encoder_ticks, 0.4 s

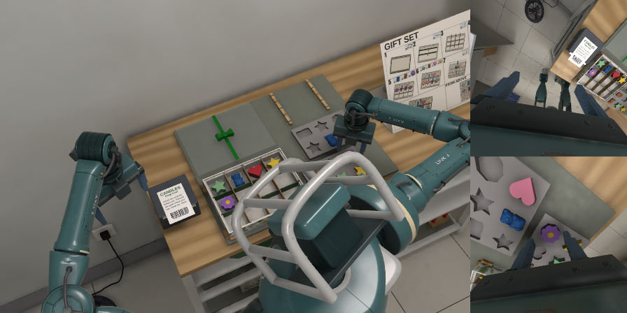R joints 88 102 -98 116 -94 81 79, 295 -482 923, 0 0 -100, -90 -43 0, 56. L joints 116 32 -89 83 -69 107 -126, 477 158 1189, 0 0 -100, 0 -100 0, 110. Torso joints 404. Base. Camera -156 323 2147, 46 -36 -81, -69 -72 -7
3053,3212,934,3373,977,2974,2947,56,3372,2414,1035,2988,1262,3268,614,110,404,0,0,2048

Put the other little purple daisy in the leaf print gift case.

3030,3206,909,3368,961,2930,2951,56,3372,2414,1035,2988,1262,3268,614,110,404,0,0,2048
